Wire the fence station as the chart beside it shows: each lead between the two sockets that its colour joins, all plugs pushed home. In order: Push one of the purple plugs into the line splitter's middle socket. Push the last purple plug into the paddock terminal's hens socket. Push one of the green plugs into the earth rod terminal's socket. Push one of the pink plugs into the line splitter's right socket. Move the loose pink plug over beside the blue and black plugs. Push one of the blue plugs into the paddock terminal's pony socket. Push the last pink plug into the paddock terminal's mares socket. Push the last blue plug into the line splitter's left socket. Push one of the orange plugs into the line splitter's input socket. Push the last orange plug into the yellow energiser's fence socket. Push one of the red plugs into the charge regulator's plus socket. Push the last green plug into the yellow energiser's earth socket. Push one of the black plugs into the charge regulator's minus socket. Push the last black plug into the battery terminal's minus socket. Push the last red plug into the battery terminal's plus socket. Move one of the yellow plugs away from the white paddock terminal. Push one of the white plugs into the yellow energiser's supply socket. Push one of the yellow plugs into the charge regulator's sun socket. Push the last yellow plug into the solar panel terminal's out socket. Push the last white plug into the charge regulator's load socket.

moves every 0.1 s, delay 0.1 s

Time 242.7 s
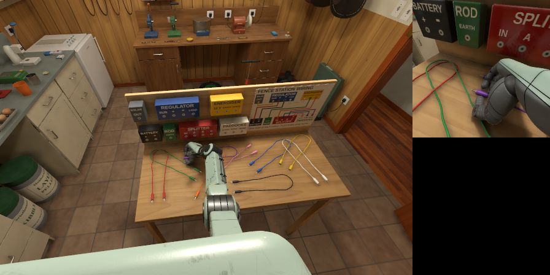C548 R469721407448585494488500599012t523534628i523578630m508552589r487548579e509642303 E583548

R500502499t499501501
hold
R500502499
hold
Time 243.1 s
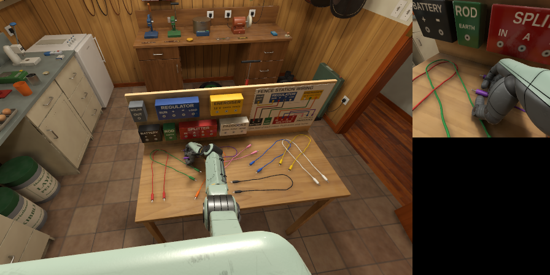C548 R470721407448585494488499599011t523535629i523578630m508552589r487548579e509642303 E583548

Ri500499500
Rt499503500i500496500
Rt499504500i500495500
Ri500495500
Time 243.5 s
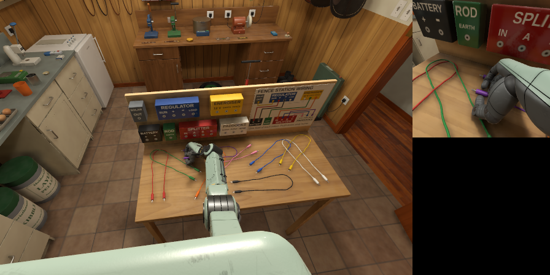C548 R470721406448585494488500599010t523535629i523577630m508552589r487548579e509642303 E583548

Ri501495500
Rt499502500i501495500
Rt499502500i501495500
Rt499503500i500495500
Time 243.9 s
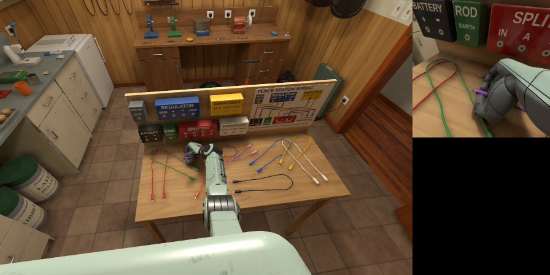C548 R470721406448585494488500599003t523539628i524570630m508552589r487548579e509642303 E583548

Rt499503500i500495500
Rt499501499i500498499
Rt500504499i501496498m500500497r500501497
Rm500500496r500500496
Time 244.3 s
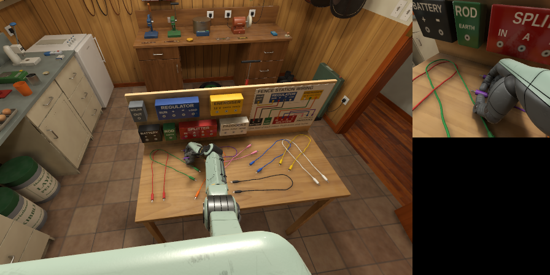C548 R470721407448585494488499599001t523540629i525567631m508552589r487548579e509642303 E583548

R500498499
R500495499t499504499m500500496r500500497
R499492500m500500496r500500497
R499491500t500503499i500497499m500500496r500501497
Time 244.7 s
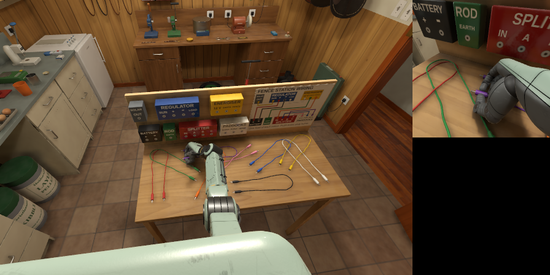C548 R470720406448585494488500599000t523540629i525567631m508552585r487548575e509643301 E583548

R500491499
R500492500
R500495501m500500501
hold
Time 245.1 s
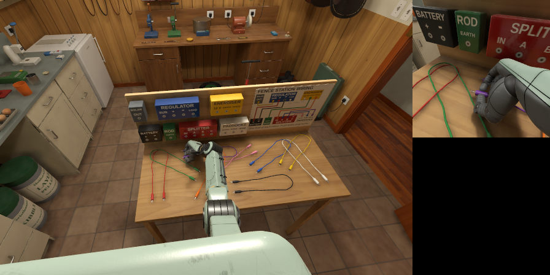C548 R470717406448585494488499599000t522540629i525567631m508552581r487549572e509645300 E583548

hold
Rr500500501
Ri501496498m500500499r500501500
Rt501504499r500501499
Rm500501498r500501498
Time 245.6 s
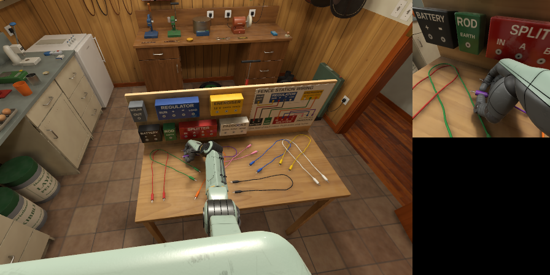C548 R469716406448585494488500599000t522540629i525567631m508552582r487550573e509645300 E583548

Rt500504498
hold
hold
R501497498
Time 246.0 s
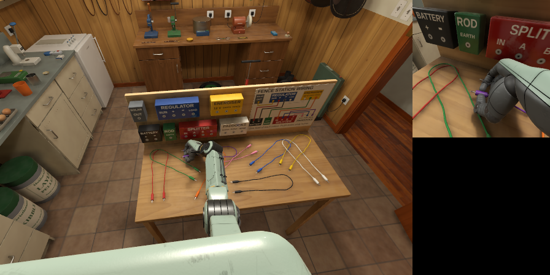C548 R469716406448585494488500599000t522541629i525566631m508553580r487551571e509645300 E583548

R502494497
R504489494
R506484492
R512480495498503500500m500500499r500500499
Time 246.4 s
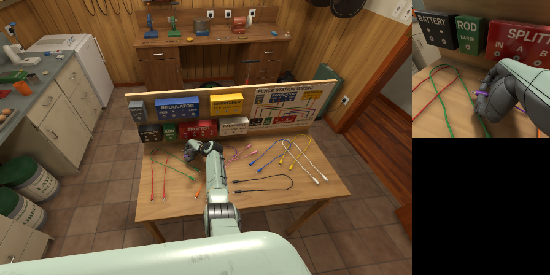C548 R470713405448585494488499599000t522541628i525566631m508553580r487551571e510647297 E583548

R516479499496506501500t501505498i501495497m500500498
R516483502494508502500m500500497r500501498
R513488503492510502500t501506498i501494497r500501498
R511492503492511501500t501507497i501493496
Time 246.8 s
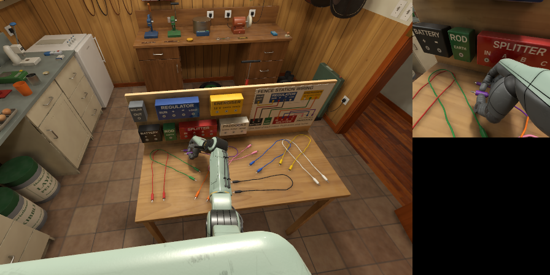C548 R476705404447584494496504600000t522541628i525566631m508553578r487551569e512649294 E583548

R510494502492512501500t501505499i500495498m500501499
R509495501492512501500t501505498i501495497r500500499
R509496501492511501500t501506498i501494497
R508497501492511501500t501505498i501495497
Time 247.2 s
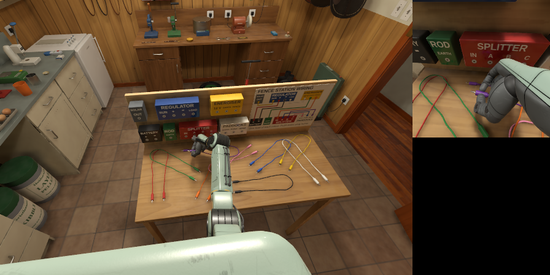C548 R480702405443582494514517598000t522541629i525566631m508554576r487551568e512649294 E583548

R508497502492511501500
R508497502492511501500t501503498i501497498m500499501r500500501
R508498502492511501500
R508499502492511501500m500499502r500499502
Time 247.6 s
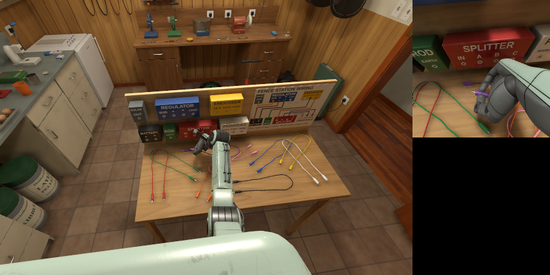C548 R484700406440580494530529591000t522541629i525566631m508554576r487551567e512648296 E583548

R507499502493511501500
R507499502493511501500
R506500501493509501500
R505500501495507501500
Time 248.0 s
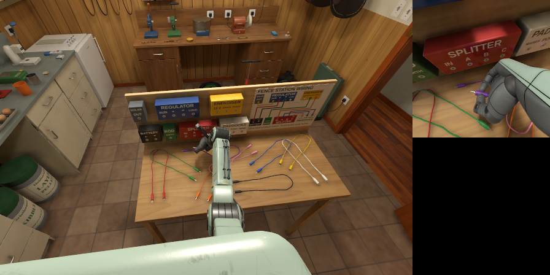C548 R487700407438578496544540580000t522540628i525566631m508553578r487551569e512646298 E583548

R504500501496506500500
R503500500497504500500
R501499500499502500500
hold
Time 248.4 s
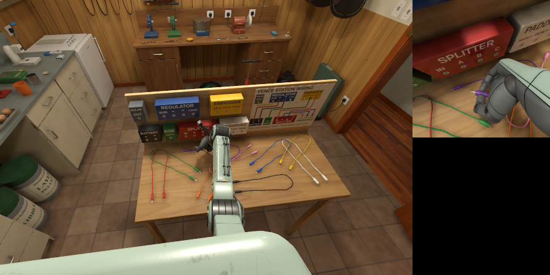C548 R488700408436577496551546573000t522540628i525566631m508553578r487550569e512644300 E583548

R500500500500500500500
hold
hold
R501499500500501500500
